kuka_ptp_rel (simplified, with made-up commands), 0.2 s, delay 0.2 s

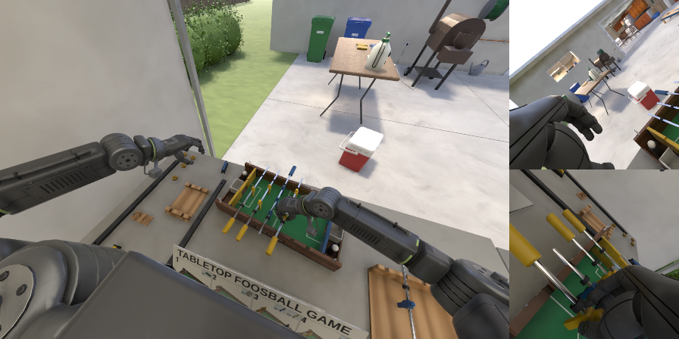R joints 52 28 -80 100 64 -50 -17, 432 31 93, 4 0 -100, 13 99 0, 9, tips 13 28 104, 21 49 105, 5 50 105, -9 36 47, -18 35 43. L joints 102 107 -112 129 74 -23 7, 432 359 290, 38 -14 -91, -86 32 -41, 35, tips 13 -16 104, 20 -63 106, 5 -63 105, -8 -33 56, -18 -33 50. Torso joints 793. Base. Camera 126 30 681, 62 24 -75, 36 -93 0

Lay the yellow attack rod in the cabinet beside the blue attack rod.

R: PTP_REL {A1 -0.46, A2 -0.20, A3 -0.25, A4 -0.46, A5 -0.71, A6 0.45, A7 -0.14}
R: GRIP(0.0)
L: GRIP(34.8)
